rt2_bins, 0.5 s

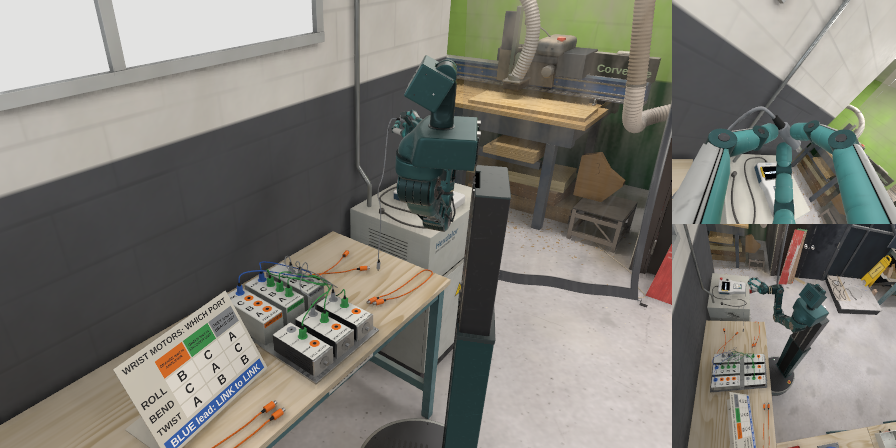R 191 -511 668, 51 -86 3, -85 -51 14, 16, tips 0 -16 151, 15 8 151, -13 8 151. Base. Camera -25 1326 1252, 22 -85 -48, -97 -24 -2

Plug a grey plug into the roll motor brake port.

0 128 126 115 134 127 127 254 128 128 128 129 129 128 128 128 128 128 128 128
